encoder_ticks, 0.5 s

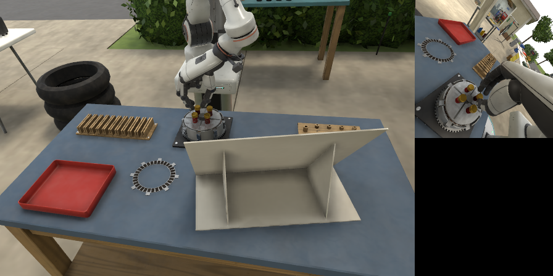R joints -29 13 109 -67 98 90, 507 88 112, -11 -9 -99, 18 -98 7, 19, tips 21 46 176, 34 87 178, 9 87 178, -14 58 92, -31 56 83. Torso joints 475. Base. Camera 1304 316 636, -75 -19 -64, -19 98 -7
1719,2201,3285,1291,3161,3070,19,21,46,176,34,87,178,9,87,178,-14,58,92,-31,56,83,475,0,0,2048

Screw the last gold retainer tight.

1748,1952,3567,1290,2630,2853,19,21,47,176,34,86,178,9,87,178,-14,57,94,-30,55,84,475,0,0,2048
